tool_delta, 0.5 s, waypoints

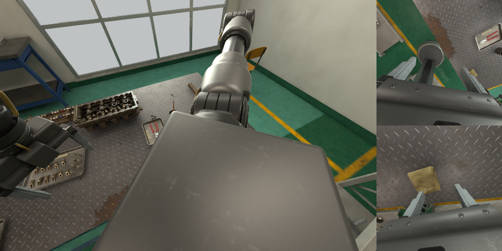R 211 663 508, 0 100 0, 84 0 54, 74. L -288 299 103, 0 100 0, 32 0 95, 110. Camera 832, 0 79 61, 100 0 0

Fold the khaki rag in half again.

done
